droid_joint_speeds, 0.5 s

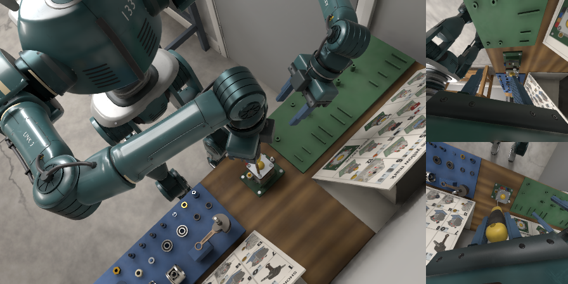R joints 100 3 -85 75 -81 98 41, 460 51 250, 0 0 -100, -53 85 0, 33. L joints 65 58 -62 100 -68 88 108, 417 198 160, -22 -54 -81, 93 -38 0, 60. Torso joints 481. Base. Camera 692 -94 888, -42 14 -89, 66 72 -20

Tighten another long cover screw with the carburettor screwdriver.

[-0.04, 0.00, 0.08, 0.01, -0.05, 0.06, -1.91, 1.00, 0.00, 0.00, 0.00, 0.00, 0.00, 0.00, 0.00, 0.46, 0.000, 0.000, 0.000, 0.000]
